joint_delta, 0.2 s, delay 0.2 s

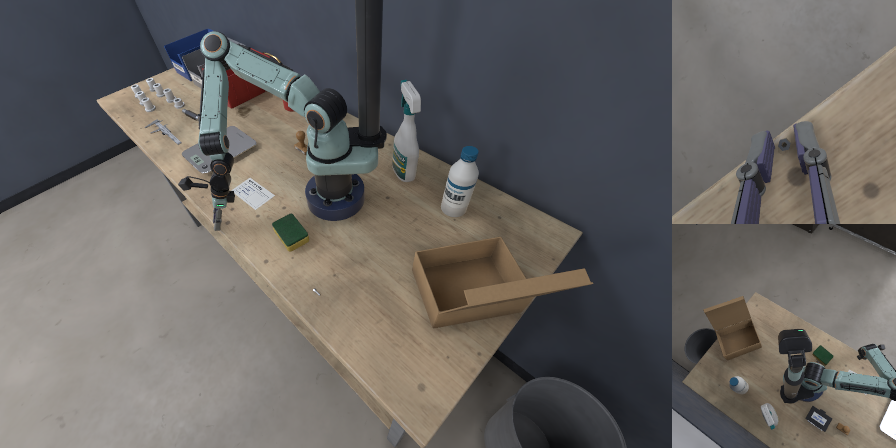R joints -58 -68 -119 132 47 -24 161, 89 -332 18, 14 -37 -92, -93 -36 0, 17. Camera 666 74 701, -63 -8 -77, -3 100 -8

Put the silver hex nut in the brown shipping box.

R500498499499499500498483
